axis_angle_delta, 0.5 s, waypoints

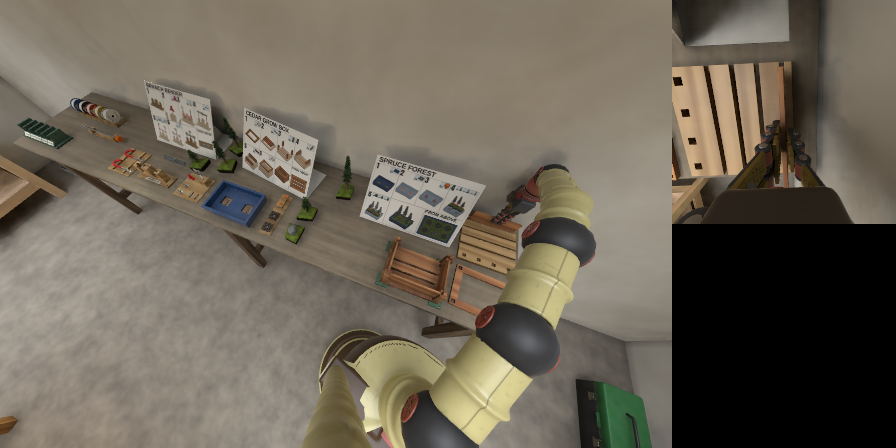R 855 -15 77, 0 0 -100, 96 28 0, 7. Base. Camera 34 232 928, 37 30 -88, 62 -78 0

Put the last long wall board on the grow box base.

position: -12.5 0.1 11.4; rotation: 0.25 -0.88 -0.41 0.1; gripper: 0.0
base: 0.0 0.0 0.0
